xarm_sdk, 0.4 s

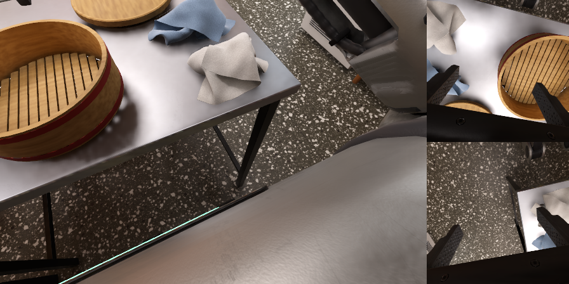R 267 -372 1015, 0 0 -100, 0 100 0, 110. L 402 -4 972, 0 0 -100, 0 100 0, 110. Base. Head -25 62. Camera 96 -27 1084, 43 -20 -88, -42 -91 0
right.set_servo_cartesian([267.4, -372.3, 1015.3, -179.9, 0.1, -180.0])
right.set_gripper_position(850)
left.set_servo_cartesian([401.6, -4.0, 971.8, -179.9, 0.1, -180.0])
left.set_gripper_position(850)
base.move(0.0, 0.0, 0.0)
head.move(-24.9, 62.0)

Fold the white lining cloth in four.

right.set_servo_cartesian([269.2, -372.5, 1014.5, -180.0, 0.0, -180.0])
left.set_servo_cartesian([403.4, -4.9, 970.8, -180.0, 0.0, -180.0])
base.move(54.7, 0.0, 0.0)
